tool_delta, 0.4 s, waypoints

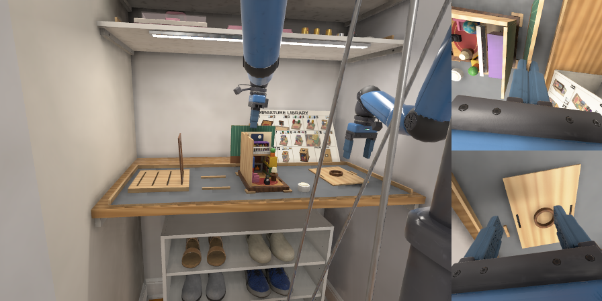R 514 209 896, -1 100 8, -99 0 -15, 76. L 118 113 996, -9 100 -1, -9 0 100, 4. Base. Camera 328, 1 22 98, 100 -2 0

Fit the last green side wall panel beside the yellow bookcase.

R500500500500500500499 L395492491497500536497 B500500500
